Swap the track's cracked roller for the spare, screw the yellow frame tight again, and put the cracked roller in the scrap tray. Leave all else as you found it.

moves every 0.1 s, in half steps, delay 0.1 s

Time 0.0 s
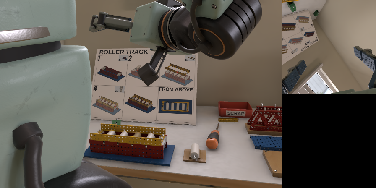C515 R490505388451507587417468455138e483439280

hold
B501499501
B502496504
B505492507
B508487511
B510484515
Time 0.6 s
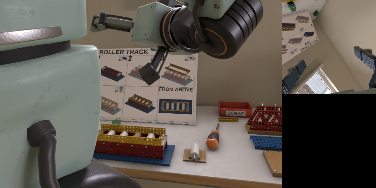C515 R490505389450507586417468454138e485439281

B512480518
B514477521
B516474523
B519471526
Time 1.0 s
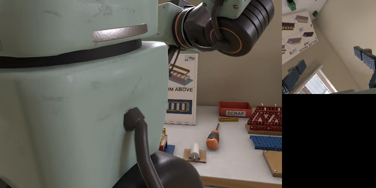C515 R494505392445507583420468450138e494439284

B520469529
B521467531
B522465532
B523464533
